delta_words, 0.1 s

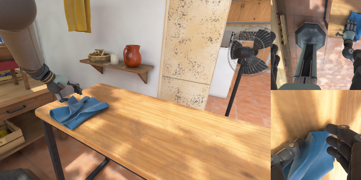R -314 329 682, 41 77 48, 49 -63 60, 36, tips 0 -28 145, 23 25 147, 0 26 147, -23 27 147. L -503 -153 847, 0 100 0, 85 0 -52, 126, tips 0 76 145, 23 -74 147, 0 -74 147, -23 -74 147. Camera 1154, 1 39 92, 100 -2 0

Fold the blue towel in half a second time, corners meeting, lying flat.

R left 1 near 1 tipnear 3 tipleft 2 close 9t500506500i500495500m500495500r500494500 L right 0 tipaway 0
